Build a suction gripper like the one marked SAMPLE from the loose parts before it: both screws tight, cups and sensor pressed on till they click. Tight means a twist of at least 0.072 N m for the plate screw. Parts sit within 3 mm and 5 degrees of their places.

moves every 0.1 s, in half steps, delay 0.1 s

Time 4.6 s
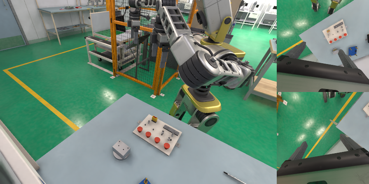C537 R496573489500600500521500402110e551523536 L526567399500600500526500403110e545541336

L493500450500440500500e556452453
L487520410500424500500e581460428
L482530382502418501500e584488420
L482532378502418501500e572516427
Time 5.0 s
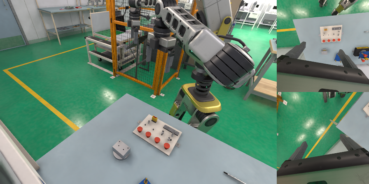C537 R496573489500600500521500402110e551523536 L523570382500600500571500430110e560534323

L483534380500418500500e564528439
L483536380498418499500
L483538380498418499500
L483540380498418499500
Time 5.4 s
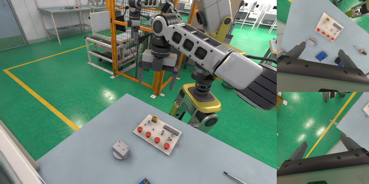C537 R496573489500600500521500402110e551523536 L520578355500600501599500486110e573541310

L482544382500418500500
L484548385499418502500
L485556387498418499500e535524481
L483560391498418499500
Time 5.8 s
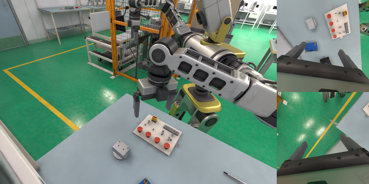C537 R496573489500600500521500402110e551523536 L516589329500600501588499548110e582548305

L484566396497418501500
L485574398499418502500
L485582404500418500500
L486590413498418499500
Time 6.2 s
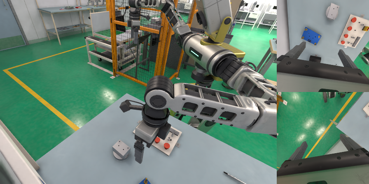C537 R496573489500600500521500402110e551523536 L513605307500600501542499591110e585554303

L487598427497418501500
L487606437499418502500
L490612453499418502500
L492616469499418502500
